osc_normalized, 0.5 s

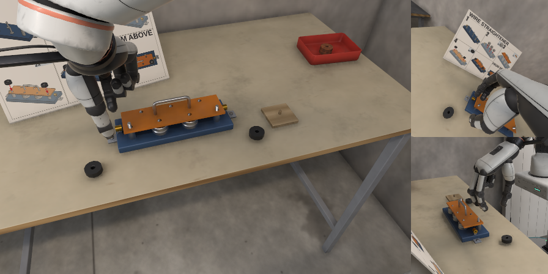R 603 381 126, 0 -1 -100, 99 -10 0, 50, tips 21 31 177, 34 102 178, 9 102 178, -14 57 94, -31 55 84. Camera 139 359 507, 65 -25 -72, -36 -93 0

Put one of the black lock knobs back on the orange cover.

[-0.104, 0.286, -0.215, 0.000, 0.000, 0.000, 0.26, 0.000, 0.000, 0.000, 0.000, 0.000, 0.000, 0.000, 0.000, 0.000, 0.000, 0.000, 0.000, 0.000, 0.000, 0.000]
